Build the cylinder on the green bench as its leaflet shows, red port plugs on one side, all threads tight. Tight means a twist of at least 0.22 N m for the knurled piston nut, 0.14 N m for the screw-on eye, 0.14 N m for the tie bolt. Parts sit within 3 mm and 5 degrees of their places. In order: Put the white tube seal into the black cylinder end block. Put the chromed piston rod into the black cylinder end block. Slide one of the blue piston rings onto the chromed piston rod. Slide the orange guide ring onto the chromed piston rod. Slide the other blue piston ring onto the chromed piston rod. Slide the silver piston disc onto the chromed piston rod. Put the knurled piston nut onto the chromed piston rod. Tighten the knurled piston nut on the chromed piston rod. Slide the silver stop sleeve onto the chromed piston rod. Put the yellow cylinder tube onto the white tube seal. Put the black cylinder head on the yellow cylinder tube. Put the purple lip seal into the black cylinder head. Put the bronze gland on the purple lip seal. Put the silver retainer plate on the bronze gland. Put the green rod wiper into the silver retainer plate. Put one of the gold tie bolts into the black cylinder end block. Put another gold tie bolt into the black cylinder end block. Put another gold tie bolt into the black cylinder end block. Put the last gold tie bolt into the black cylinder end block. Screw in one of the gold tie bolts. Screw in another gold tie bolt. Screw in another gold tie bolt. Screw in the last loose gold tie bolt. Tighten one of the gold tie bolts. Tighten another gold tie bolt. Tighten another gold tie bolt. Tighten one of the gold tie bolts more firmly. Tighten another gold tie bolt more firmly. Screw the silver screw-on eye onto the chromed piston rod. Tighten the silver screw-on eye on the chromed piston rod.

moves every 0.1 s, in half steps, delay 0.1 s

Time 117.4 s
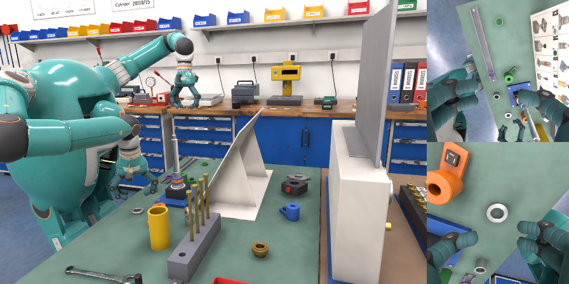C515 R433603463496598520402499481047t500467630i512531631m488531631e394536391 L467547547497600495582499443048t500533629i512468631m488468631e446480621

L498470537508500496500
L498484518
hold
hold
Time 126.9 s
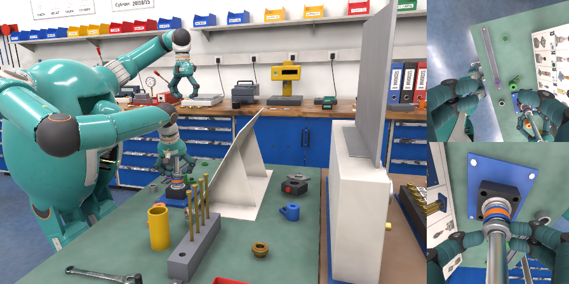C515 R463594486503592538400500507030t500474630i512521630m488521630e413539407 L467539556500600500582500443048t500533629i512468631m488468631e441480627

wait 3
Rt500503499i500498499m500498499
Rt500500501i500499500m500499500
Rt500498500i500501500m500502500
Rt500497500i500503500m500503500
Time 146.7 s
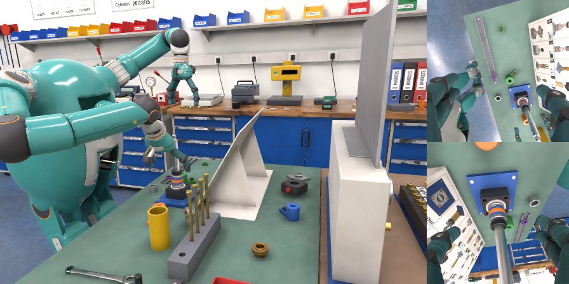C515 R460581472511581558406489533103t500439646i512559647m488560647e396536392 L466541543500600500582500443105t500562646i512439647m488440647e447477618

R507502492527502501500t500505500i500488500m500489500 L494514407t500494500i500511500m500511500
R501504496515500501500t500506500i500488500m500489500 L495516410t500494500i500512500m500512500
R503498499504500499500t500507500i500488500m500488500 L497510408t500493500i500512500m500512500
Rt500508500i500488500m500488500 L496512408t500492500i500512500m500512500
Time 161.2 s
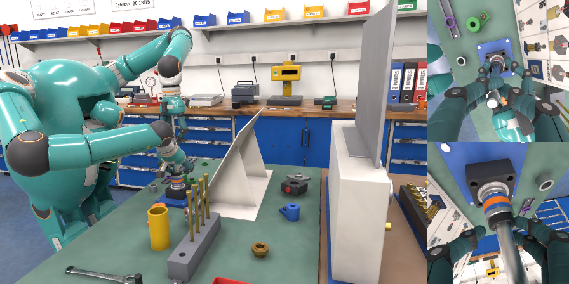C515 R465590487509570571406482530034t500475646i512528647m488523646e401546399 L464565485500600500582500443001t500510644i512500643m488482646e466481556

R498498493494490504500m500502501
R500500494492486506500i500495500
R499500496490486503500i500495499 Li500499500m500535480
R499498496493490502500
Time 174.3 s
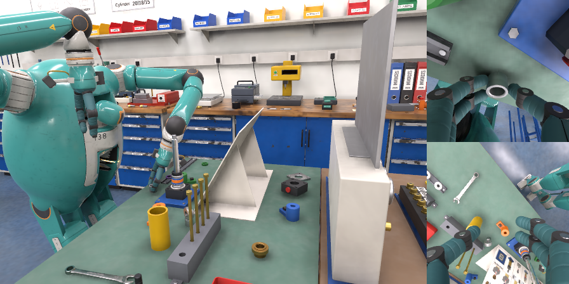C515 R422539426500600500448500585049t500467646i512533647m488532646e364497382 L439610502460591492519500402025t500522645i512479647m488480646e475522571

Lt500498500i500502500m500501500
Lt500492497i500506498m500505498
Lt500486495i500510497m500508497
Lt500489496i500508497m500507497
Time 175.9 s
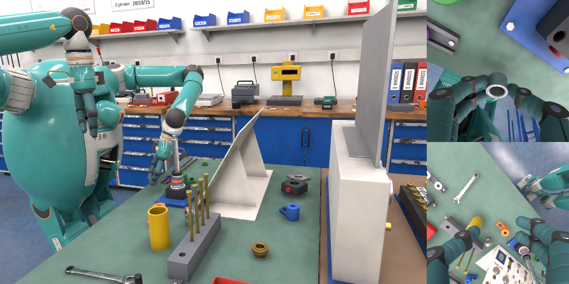C515 R422539426500600500448500585049t500467646i512533647m488532646e364497382 L439602501460591492521500402021t500520645i512481646m488482646e475518573

L511418493500484500500m500510497e498444518
L514406490500480500500t500486495i500512496e495438520
L517402489500480500500e491442520
L518398491500480500500e488442521
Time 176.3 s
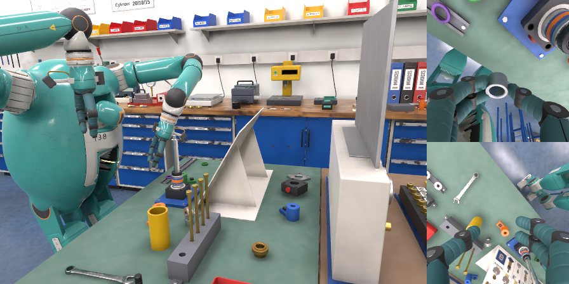C515 R422539426500600500448500586049t500467646i512533647m488532646e364497381 L442583499462592486533500406021t500520645i512481647m488482646e474507576

L515400493501480503500e486446523
L513402494501480503500e485450520
L518400489500480500500e482448517
L532412481500480500500e487460506
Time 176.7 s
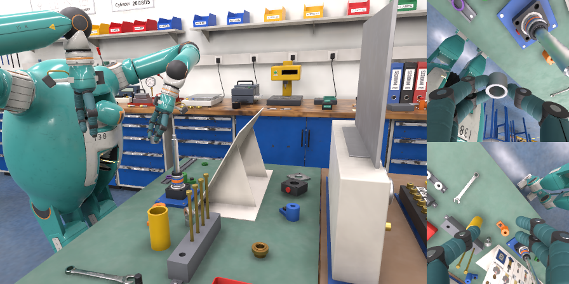C515 R422539426500600500448500586049t500467646i512533647m488532646e364497382 L445563498464591482545500411021t500519645i512481647m488482646e471494581

L548426470500478500500e492470493
L562458462500478500500e500488477
L565484457500482500500e505500468
L554506466500486500500e506510470
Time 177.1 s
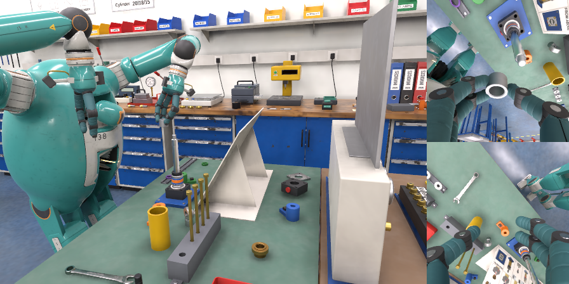C515 R422539426500600500448500585049t500467646i512533647m488532646e364497382 L457548490468591475561500421021t500519645i512480647m488482646e469488580

L537514479500490500500e505510480
L518510491
hold
hold
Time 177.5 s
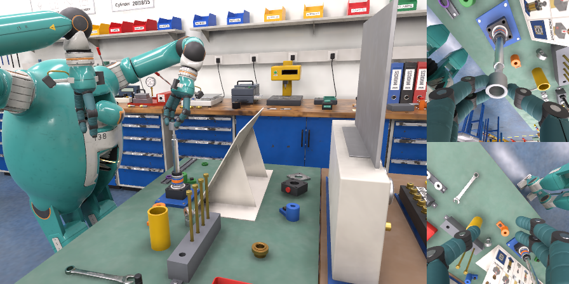C515 R422539426500600500448500585049t500467646i512533647m488532646e364497382 L463550486469591474565500424021t500519645i512480647m488482646e470490575

hold
L500502500
L503506499502500501500
L503510499504500501500
L501510498
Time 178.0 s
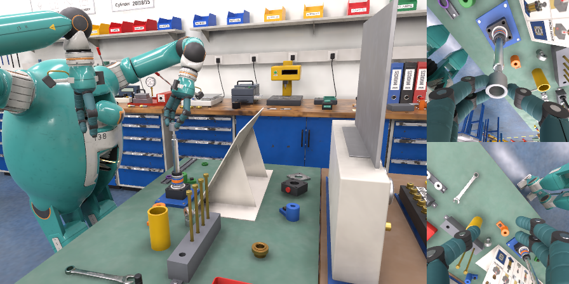C515 R422539426500600500448500585049t500467646i512533647m488532646e364497382 L464551486469592475565501424021t500519645i512480647m488482646e470490575

L500510500
L500512500
L500512500
L500510500
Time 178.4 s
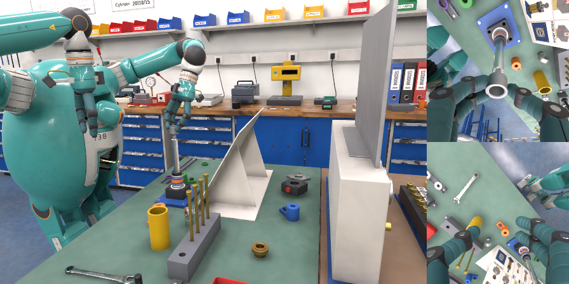C515 R422539426500600500448500585049t500467646i512533647m488532646e364497382 L464553486469592475565502424021t500519645i512480647m488482646e471491574

L500510500
L500512500
L499512502
L500510500
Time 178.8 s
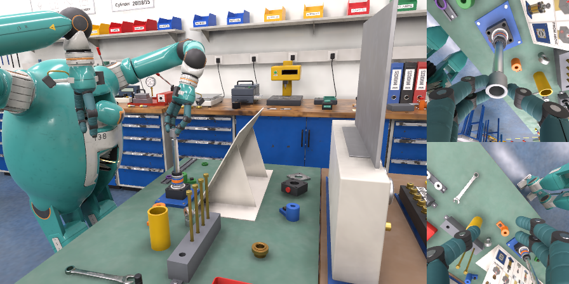C515 R422539426500600500448500585049t500467645i512533647m488532646e364497382 L464555486469592475565502424021t500519645i512480647m488482646e471492574

L500510500
L500510500
L500510500
L500512500
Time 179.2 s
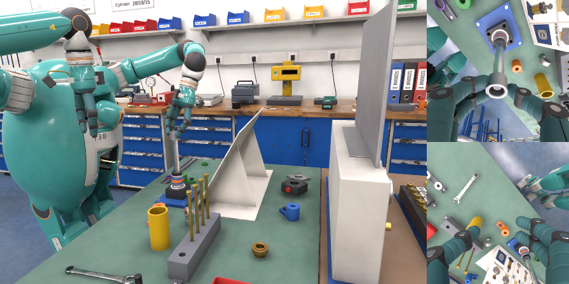C515 R422539426500600500448500585049t500467646i512533647m488532646e364497382 L464558486469592475565502424021t500519645i512480647m488482646e472493574

L500510500
L500504500502500501500
hold
hold
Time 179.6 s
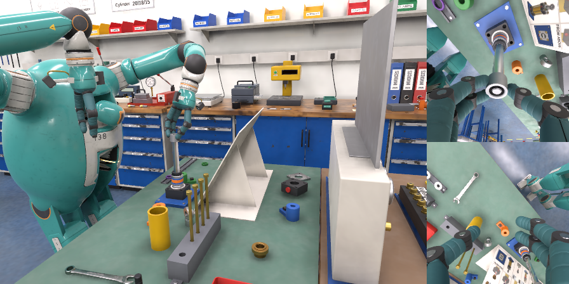C515 R422539426500600500448500585049t500467646i512533647m488532646e364497382 L464559486469592476565502424021t500519645i512481647m488482646e472494573

L502526501
L502552501
L500564500
L500562500
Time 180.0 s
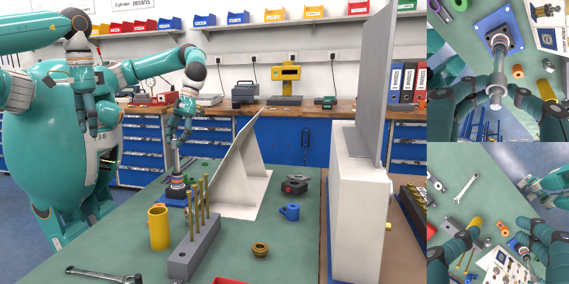C515 R422539426500600500448500585049t500467646i512533647m488532646e364497382 L464567486468592476565503424021t500519645i512480647m488482646e473497573

L500564500
L500558500
L502546501
L500532500
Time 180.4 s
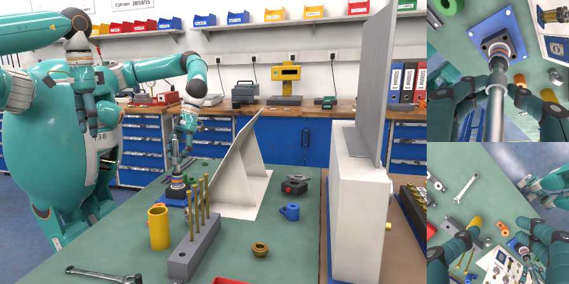C515 R422539426500600500448500585049t500467646i512533647m488532646e364497382 L464580486468592476565503424021t500519645i512480647m488482646e474504571

L500522500
L500518500
L502512501
hold
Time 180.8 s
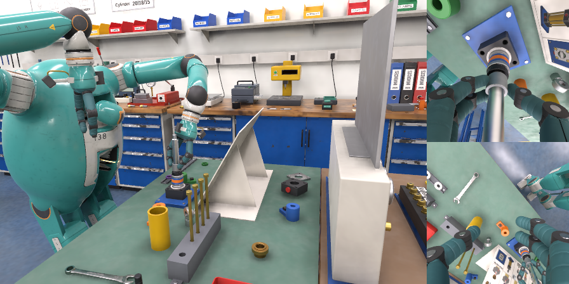C515 R422539426500600500448500585049t500467646i512533647m488532646e364497382 L464585486468592476565503424021t500519645i512480647m488482646e474507570

hold
hold
Lt500493498i500506498m500505498
Lt500501500i500501500m500501500
Lt500501500i500498500m500498500
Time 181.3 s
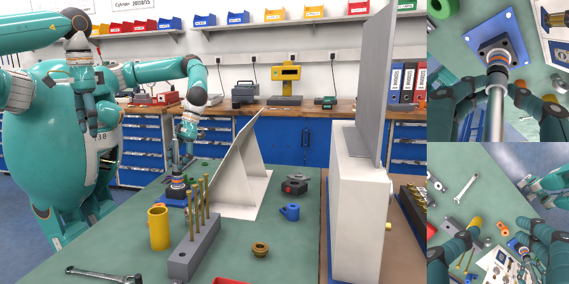C515 R422539426500600500448500586049t500467645i512533647m488532646e364497382 L464585486469592476565502424021t500520645i512480647m488482646e475508570

Lt500502500i500497500m500497500
Lt500503500i500496500m500496500
Lt500508500i500493500m500491500
Lt500509500i500492500m500490500
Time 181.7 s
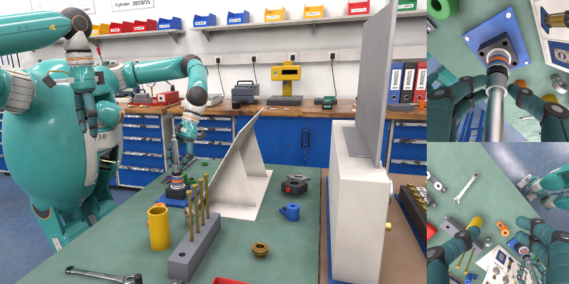C515 R422539426500600500448500585049t500467646i512533647m488532646e364497382 L464585486469592476565502424027t500522645i512478647m488478647e475508570

Li500494500m500493500
Lt500503500
hold
hold
hold
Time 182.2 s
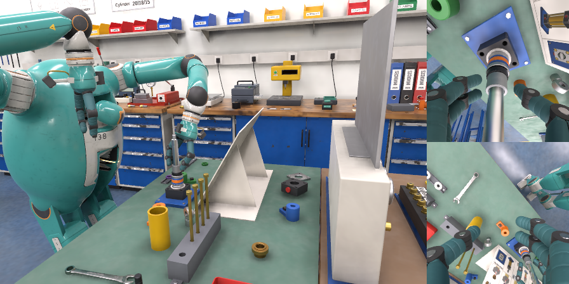C515 R422539426500600500448500585049t500467646i512533647m488532646e364497382 L464585486469592476565502424044t500531645i512470647m488470647e475508570

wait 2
R523518495500506500500t500492500i500508500m500509500 L508490507
R546538490500512500500t500491500e534516501 L518482517
R561554487500516500500m500508500e544522502 L525476521
R573562485500518500500 L526470524
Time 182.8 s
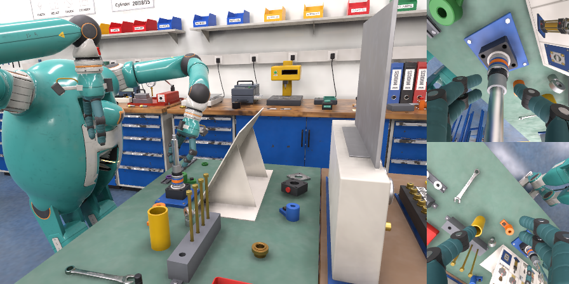C515 R428545424500600500453500589062t500460646i512539647m488538647e367499382 L466583488469592476565502424044t500531645i512470647m488470647e474507572

R575566483500520500500 L528456535e493470533
R573566483498520499500i500501500 L529446552503500497500
R573566485499520497500 L515446568507500492500
R572568487499520497500 L499452578508500490500
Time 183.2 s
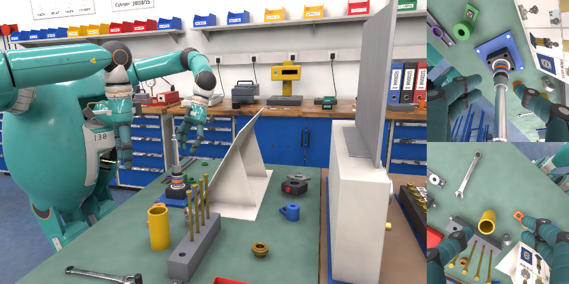C515 R445559421499600500467500594066t500458645i512540647m488540646e379506383 L472572497471593477566502425044t500531645i512470647m488470647e473501580

R568566487499518497500 L493452582510500489500
R559566488500516500500 L493450582511500487500
R537560491501512498500 L493452584511500487500
R516548495499506497500 L491452588510500489500
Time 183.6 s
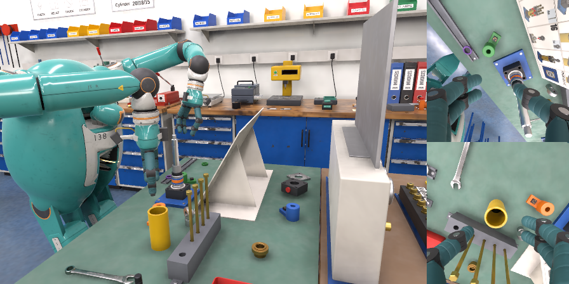C515 R458574418499600501480499598066t500458645i512541647m488541646e390515386 L471562516480597483566501425044t500531645i512470647m488470647e467491595

R503526497 L487452587512500489500
R500508500 L488452585513500487500
L489452583511500487500
R500500500 L491450583510500489500e446480560
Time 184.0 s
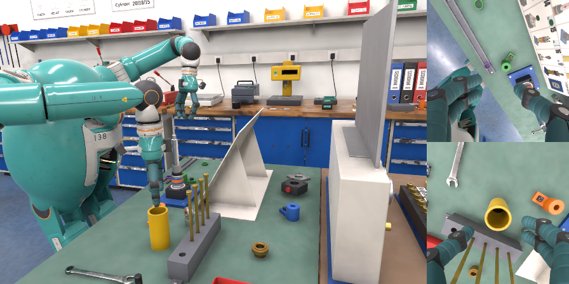C515 R459579418500600500481500598066t500458645i512541647m488541646e391519387 L469551535490599491566500425044t500531645i512470647m488470647e458485610

L490452579512500489500
L489458570510500491500
L492470554509500492500
L497478539506500494500
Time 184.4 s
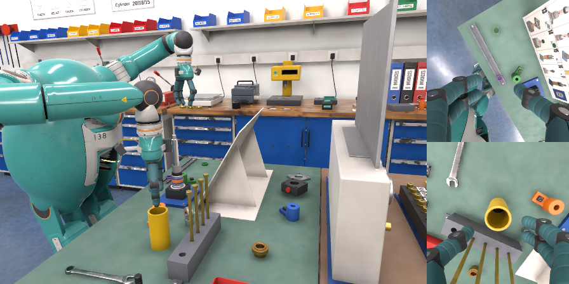C515 R459579418500600500481500598066t500458645i512541647m488541646e391518387 L467541552498600498566499425044t500531645i512470647m488470647e446482623

L499488521
hold
hold
hold
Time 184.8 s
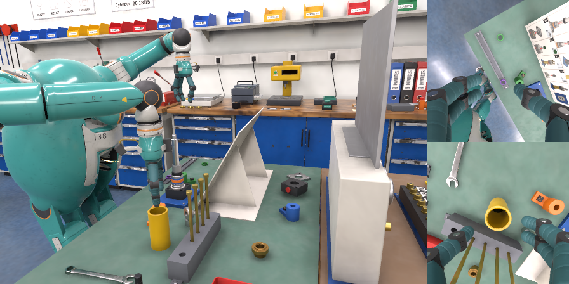C515 R459579418500600500481500598066t500458645i512541647m488541646e391518387 L467539556500600500566499425044t500531645i512470647m488470647e442483627

R500518500
R500534500
R500540500
R501534503
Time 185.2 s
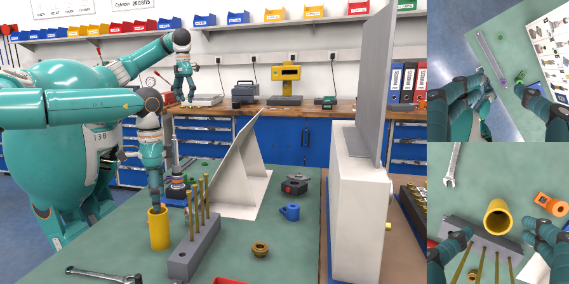C515 R459584417500600500481500598066t500458645i512541647m488541646e391520387 L467539556500600500566500425044t500531645i512470647m488470647e443483627

R499530502e502508501
R500524500e502504501
R500518500
R500512500
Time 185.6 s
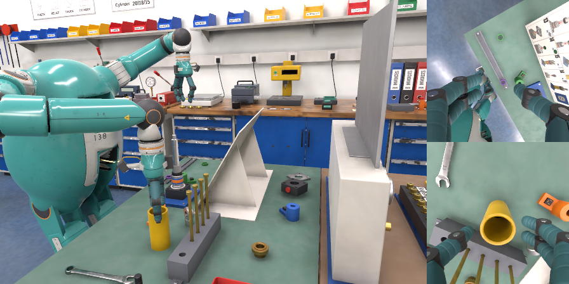C515 R459590418500600500481500598066t500458645i512541647m488541646e392523387 L467539556500600500566500425044t500531645i512470647m488470647e443483627

R498506499
hold
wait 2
Rt500505500i500495500m500495500
R501500503
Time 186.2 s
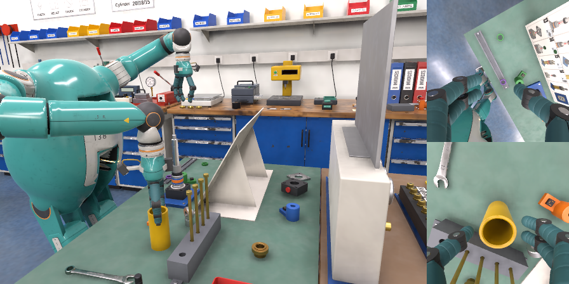C515 R459591418500600500481500598066t500458645i512540647m488540646e392523387 L467539556500600500566500425044t500531645i512470647m488470647e443483627

R501500503500502500500t500505500i500495500m500495500
Rt500505500i500495500m500495500
Rt500505500i500495500m500495500
Rt500505500i500495500m500495500
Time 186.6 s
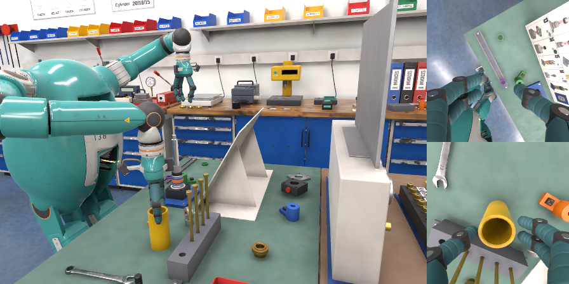C515 R459591418500600500482500598054t500464646i512535647m488535647e392523387 L467539556500600500566500425044t500531645i512470647m488470647e443483627

Rt500505500i500495500m500495500
Rt500501500i500494500m500495500
Rt500499500i500494500m500495500
Rt500499500i500499500m500495500
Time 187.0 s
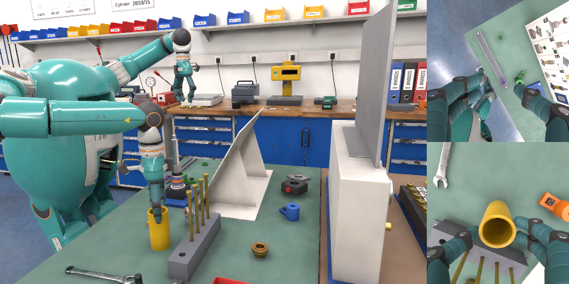C515 R459591418500600500482500598046t500466646i512529647m488528647e392523387 L467539556500600500566500425044t500531645i512470647m488470647e443483627

Rt500502500i500499500m500499500
Rt500509498i500495498m500496499
Rt500516496i500489497m500491498
Rt500520495i500485496m500487497
Rt500518495m500487496
Rt500518495i500485496m500486496
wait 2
R500492500
R500484500
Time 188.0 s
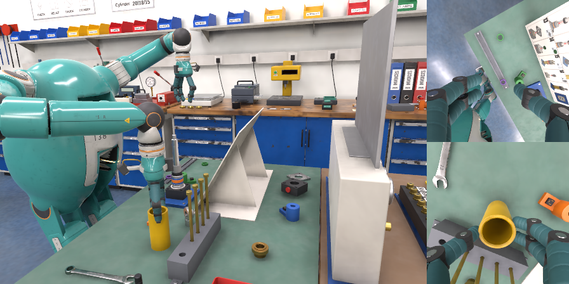C515 R459591418500600500482500598042t500469645i512527647m488527646e392524387 L467539556500600500566500425044t500531645i512470647m488470647e443483627

R500476500
R499472502
R501462511500498500500
R504454520
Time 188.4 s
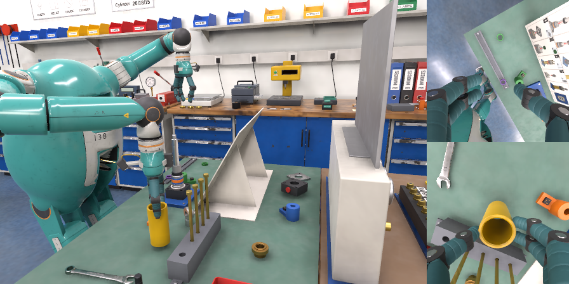C515 R459587418500600500482500598042t500469645i512527647m488527646e391522387 L467539556500600500566500425044t500531645i512470647m488470647e443483627

R506444538500496500500
R509436556500492500500
R511432567500492500500
R514432570499492502500
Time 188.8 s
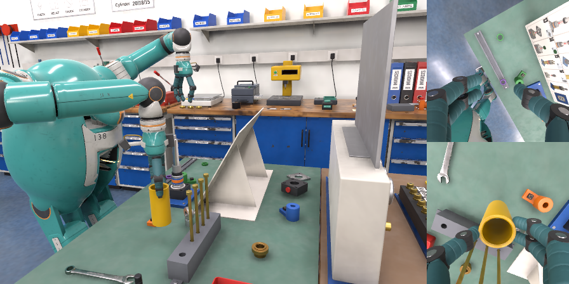C515 R461576426501600500478500598042t500469645i512527647m488527646e395518389 L467539556500600500566500425044t500531645i512470647m488470647e443483627

R514430570499492502500
R513428568502492501500e542464533
R511428567502492501500e541462535
R510428569500492500500e541464539
